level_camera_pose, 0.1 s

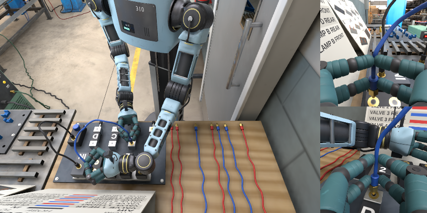R -158 646 389, 22 0 -98, -97 -8 -22, 2, tips 19 -5 132, 19 13 131, -19 13 131, -19 -10 131. L -306 620 261, -100 2 1, 1 0 100, 0, tips 18 7 108, 19 -7 108, -19 -11 108, -19 11 108. Base. Camera 1591, -4 77 64, 100 6 0
R461661347522500402403492478002t500500500i500500500m500500500r500500500 L423655315400502501501500600000t500500500i500500500m500500500r500500500 B500500500

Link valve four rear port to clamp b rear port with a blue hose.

R461663347522500402403492478000t500517491i500479489m500480491r500519491 Lt500493494i500510492m500512492r500488492
